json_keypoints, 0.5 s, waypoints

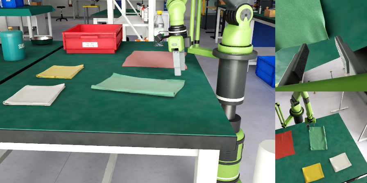R 220 -86 48, -7 8 -99, -88 -48 3, 59. Camera 1014 595 340, -61 -72 -34, -76 65 -1
{"arm": {"points": [229.0, -95.1, 167.7, 255.0, -66.7, 47.3, 185.4, -104.8, 49.5]}}

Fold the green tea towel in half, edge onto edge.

{"arm": {"points": [246.1, -80.2, 277.0, 299.9, -50.1, 156.8, 191.0, -109.6, 157.2]}}
